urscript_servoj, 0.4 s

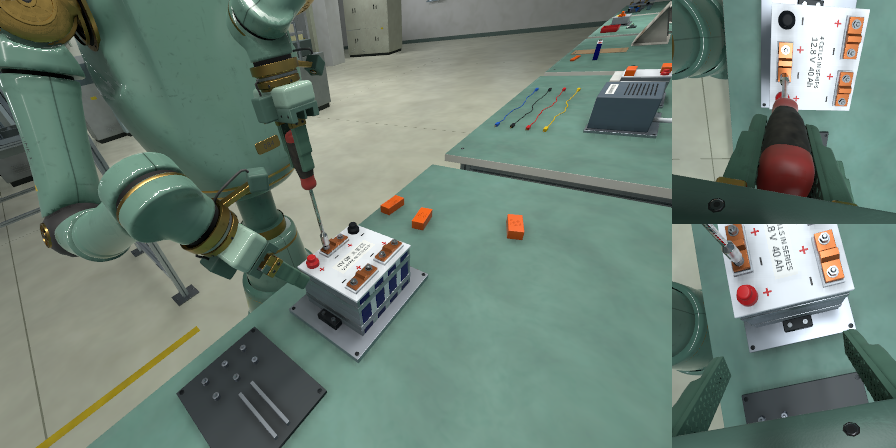R joints 6 20 -9 115 98 -128 -17, 346 -170 200, 1 50 -86, 100 -1 0, 94. L joints 110 -2 -116 113 -106 71 -9, 294 -41 313, 8 0 -100, 98 -18 8, 29. Torso joints 516. Base. Camera 680 -335 504, -61 55 -57, 73 66 -15
servoj([0.0981, 0.3503, -0.1486, 2.0003, 1.7028, -2.2336, -0.2965]) # right
rq_move(37) # right
servoj([1.9202, -0.0296, -2.0234, 1.9734, -1.8499, 1.2368, -0.1613]) # left
rq_move(187) # left
set_torso([0.516])
set_base([0.000, 0.000, 0.0000])

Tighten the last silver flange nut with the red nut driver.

servoj([1.8482, 0.0112, -1.9698, 1.9759, -1.9402, 1.3342, 0.6860]) # left
rq_move(209) # left
